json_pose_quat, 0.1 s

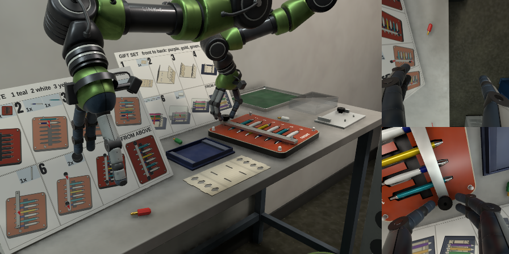R 394 216 59, 0 9 -100, 15 98 9, 37, tips 0 -28 145, 12 26 147, -12 27 147. L 120 828 187, 0 0 -100, -99 13 0, 126, tips 0 75 145, 12 -74 147, -12 -74 147. Base. Camera -395 1100 449, 69 -64 -34, -68 -73 -1
{"right": {"position": [0.394, 0.216, 0.059], "rotation": [0.002, -0.076, -0.996, -0.047], "gripper": 0.037, "thumb": [0.000, -0.028, 0.145], "index": [0.012, 0.026, 0.147], "middle": [-0.012, 0.027, 0.147]}, "left": {"position": [0.120, 0.828, 0.187], "rotation": [0.001, 0.659, -0.752, 0.000], "gripper": 0.126, "thumb": [0.000, 0.075, 0.145], "index": [0.012, -0.074, 0.147], "middle": [-0.012, -0.074, 0.147]}, "base": [0.000, 0.000, 0.000]}

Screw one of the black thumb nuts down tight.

{"right": {"position": [0.394, 0.215, 0.060], "rotation": [0.014, 0.239, -0.970, -0.041], "index": [0.012, 0.027, 0.147]}}
